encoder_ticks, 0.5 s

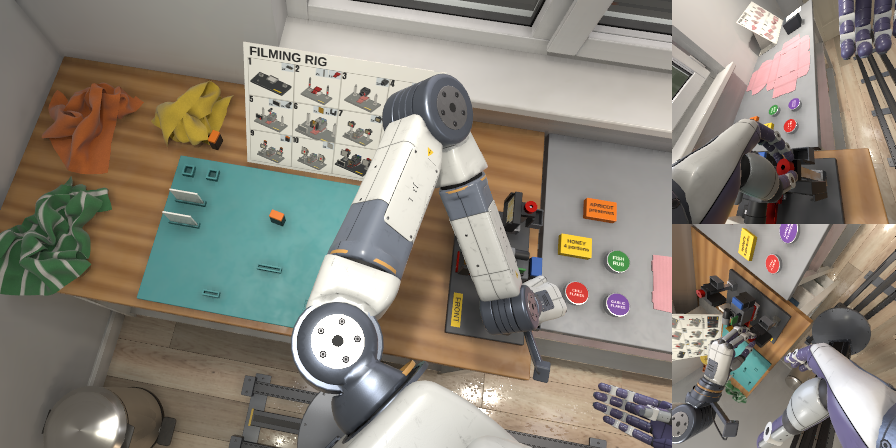R joints 38 64 -59 111 -58 65 -100, 364 -130 278, -47 88 4, 19 15 -97, 96, tips 15 -12 123, 21 106 124, 4 106 125, -13 107 122, -28 104 102. L joints 87 28 -126 127 22 -65 101, 399 44 164, -1 1 -100, -91 41 1, 14, tips 17 -32 124, 24 -59 124, 6 -64 125, -10 -40 62, -21 -39 55. Torso joints 903. Base. Camera 38 188 1139, 21 23 -95, 74 -68 0
2481,2779,1382,3312,1384,2790,914,96,15,-12,123,21,106,124,4,106,125,-13,107,122,-28,104,102,3037,2368,611,3499,2297,1311,3201,14,17,-32,124,24,-59,124,6,-64,125,-10,-40,62,-21,-39,55,903,0,0,2048

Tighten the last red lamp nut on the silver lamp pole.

2480,2778,1382,3310,1384,2790,912,96,15,-12,123,21,106,124,4,106,125,-13,107,122,-28,104,102,3201,2364,445,3380,2467,1914,2610,1,16,-49,118,23,-52,122,6,-54,121,-10,-41,57,-21,-40,52,904,0,0,2048
